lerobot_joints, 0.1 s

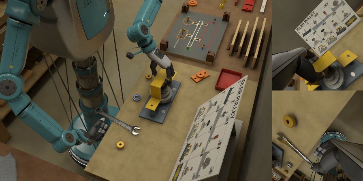R joints -6 47 -28 65 121 -60 55, 261 -291 862, 17 98 0, 0 0 -100, 27, tips 15 25 125, 24 68 125, 6 68 125. L joints 63 1 -94 85 24 -83 91, 441 -70 1004, 0 0 -100, -100 0 0, 25, tips 15 -27 124, 24 -69 125, 6 -66 124. Torso joints 490. Base. Camera 730 -896 1899, -30 60 -74, 91 40 -4
{"right_j1.pos": -6.1, "right_j2.pos": 46.9, "right_j3.pos": -28.0, "right_j4.pos": 64.8, "right_j5.pos": 120.6, "right_j6.pos": -59.8, "right_j7.pos": 54.6, "right_grip.pos": 28, "right_thumb_x.pos": 15.2, "right_thumb_y.pos": 25.4, "right_thumb_z.pos": 124.9, "right_index_x.pos": 23.5, "right_index_y.pos": 67.5, "right_index_z.pos": 125.0, "right_middle_x.pos": 6.5, "right_middle_y.pos": 67.7, "right_middle_z.pos": 125.0, "left_j1.pos": 62.7, "left_j2.pos": 1.3, "left_j3.pos": -93.7, "left_j4.pos": 84.9, "left_j5.pos": 24.2, "left_j6.pos": -82.6, "left_j7.pos": 90.8, "left_grip.pos": 26, "left_thumb_x.pos": 15.2, "left_thumb_y.pos": -27.0, "left_thumb_z.pos": 123.8, "left_index_x.pos": 24.1, "left_index_y.pos": -69.0, "left_index_z.pos": 125.0, "left_middle_x.pos": 6.2, "left_middle_y.pos": -65.9, "left_middle_z.pos": 124.5, "t1.pos": 490.2, "forward.pos": 0.0, "left.pos": 0.0, "turn_left.pos": 0.0}

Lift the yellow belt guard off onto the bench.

{"right_j1.pos": -6.1, "right_j2.pos": 46.9, "right_j3.pos": -28.0, "right_j4.pos": 64.8, "right_j5.pos": 120.6, "right_j6.pos": -59.7, "right_j7.pos": 54.6, "right_grip.pos": 28, "right_thumb_x.pos": 15.3, "right_thumb_y.pos": 25.4, "right_thumb_z.pos": 124.9, "right_index_x.pos": 23.5, "right_index_y.pos": 67.8, "right_index_z.pos": 125.1, "right_middle_x.pos": 6.5, "right_middle_y.pos": 67.9, "right_middle_z.pos": 125.0, "left_j1.pos": 63.9, "left_j2.pos": 1.4, "left_j3.pos": -92.4, "left_j4.pos": 85.6, "left_j5.pos": 25.5, "left_j6.pos": -83.6, "left_j7.pos": 89.6, "left_grip.pos": 11, "left_thumb_x.pos": 16.1, "left_thumb_y.pos": -32.7, "left_thumb_z.pos": 122.7, "left_index_x.pos": 23.5, "left_index_y.pos": -64.1, "left_index_z.pos": 124.1, "left_middle_x.pos": 6.3, "left_middle_y.pos": -66.2, "left_middle_z.pos": 124.3, "t1.pos": 490.1, "forward.pos": -0.1, "left.pos": 0.1, "turn_left.pos": 0.0}
